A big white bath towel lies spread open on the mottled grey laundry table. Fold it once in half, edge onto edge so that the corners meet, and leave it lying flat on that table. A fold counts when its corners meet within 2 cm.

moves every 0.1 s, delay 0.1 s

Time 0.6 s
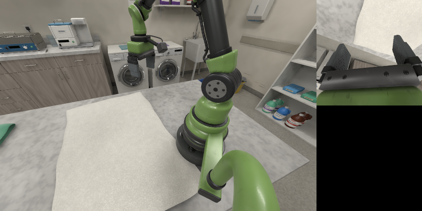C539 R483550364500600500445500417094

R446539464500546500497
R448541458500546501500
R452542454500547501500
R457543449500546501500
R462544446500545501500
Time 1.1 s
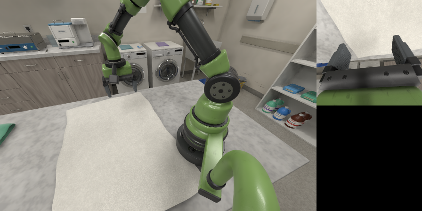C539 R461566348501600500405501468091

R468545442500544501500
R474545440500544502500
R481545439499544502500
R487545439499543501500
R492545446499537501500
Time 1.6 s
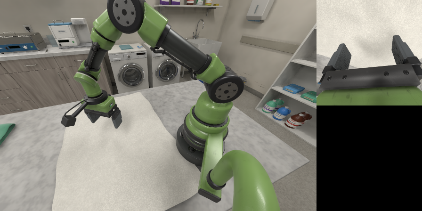C539 R450586324500600500405500532091

R496543457500528501500
R498538473500518501500
R500530487
R500521496
R500513499
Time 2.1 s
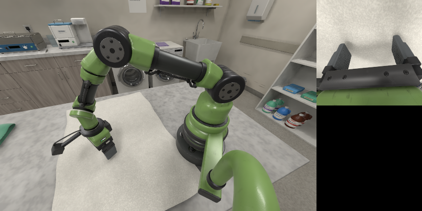C539 R448602309500600501421499561091

R500507500499500500500
R500503500
R500501500500500500497
hold
hold
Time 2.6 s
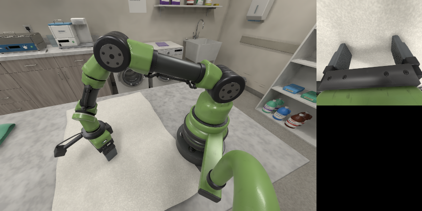C539 R448604309499600500421500562088

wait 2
R499502500
R493502500500501500505
R485502500500502500500
R476502500500504500500
R469502500500504500496
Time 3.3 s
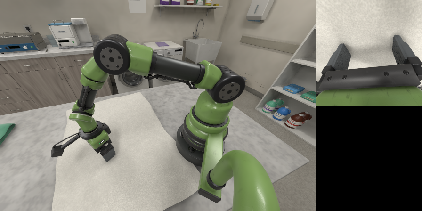C539 R445604309500600500422500563093

R466502500500505501500
R466502500500505501500
R470502500500504501500
R476502500500503500500
R485502500
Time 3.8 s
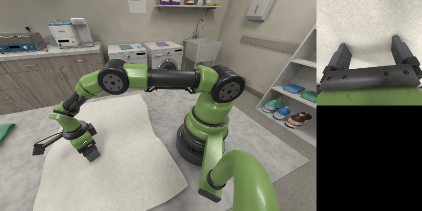C539 R432604309500600500427500568089

R493502500500501500504
hold
hold
R500502500500500501496
hold
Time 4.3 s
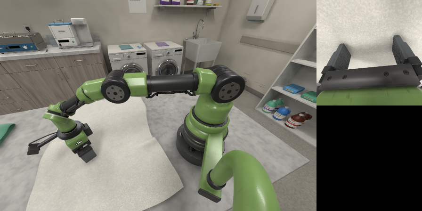C539 R429604309500600500428500569090

hold
hold
R500500500
R500497500
R500493501500500499504
R500486505500501500500
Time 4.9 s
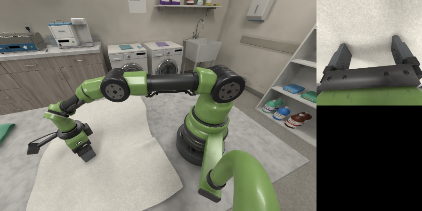C539 R429604309499600500428499569088

R500479511500503500493
R500475523500507501500
R499474537499512501491
R499477554499517502500
R500481566498521502494
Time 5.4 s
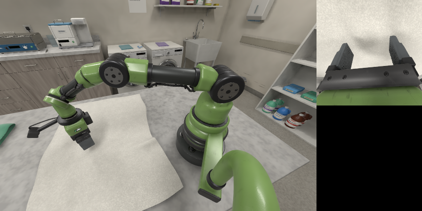C539 R429595318498600499434499575080

R504486574498524502500
R509489577498525502494
R515492577499526502500
R520494576499526502495
R526497574499526502500
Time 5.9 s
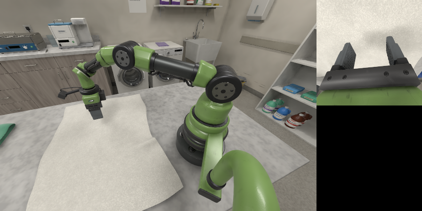C539 R432589349494600497465501594063

R532499572499526501497
R538501570499526501500
R542503569498526500500
R547506566498526500500
R550507562497526500500
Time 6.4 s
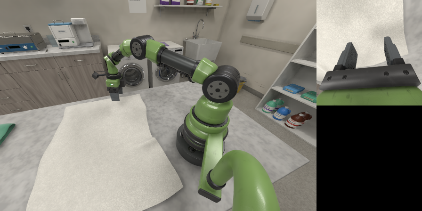C539 R447589379492600497502503600060

R550508554498524499500
R545507545498520499500
R535506533498515499500
R525505522499511500500
R514503512
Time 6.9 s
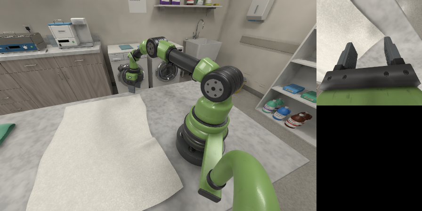C539 R466592399491599496533507594060

R506501506500503500500
hold
hold
hold
R499506500
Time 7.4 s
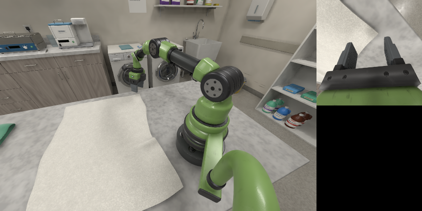C539 R468592402491599496536507593060

R499512501
R497521503
R496526504
R496526504
R497522502
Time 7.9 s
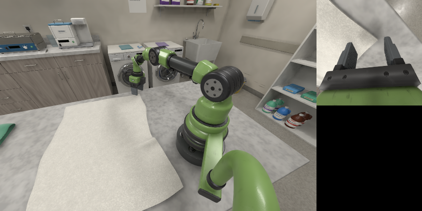C539 R467599403491599496536507593060

R498515501
R499510500500500500485
R498504497
R497501494500500500474
R496500492
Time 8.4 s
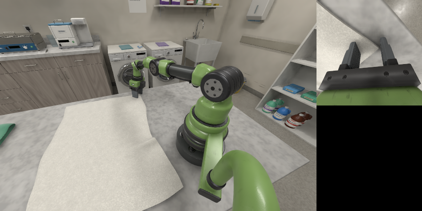C539 R466604403491599496536507593034

R496500491500500500490
R497500491500500500490
R497499490500500500490
R497500491500500500490
R496500491500500500495
